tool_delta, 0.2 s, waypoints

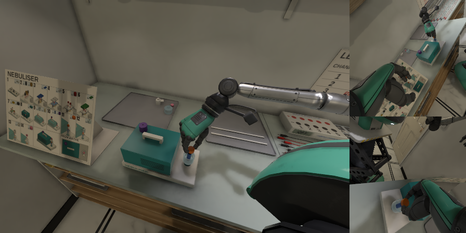R 79 360 276, -1 100 0, -87 -1 -49, 10, tips 15 30 124, 16 64 125, 7 45 62, -10 43 56, -22 42 51. L -390 130 193, 0 100 -2, -66 -1 -75, 38, tips 15 -20 124, 24 -73 125, 6 -73 125, -10 -40 66, -22 -39 59. Base. Head -31 33. Camera 1309, 4 63 77, 100 -6 0

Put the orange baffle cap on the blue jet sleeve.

R500500506500501500490t501509498i501491498m500500501r500500500l500500500 L499500500500500500501t501500500i500500500r500500500l500500499 B500500500
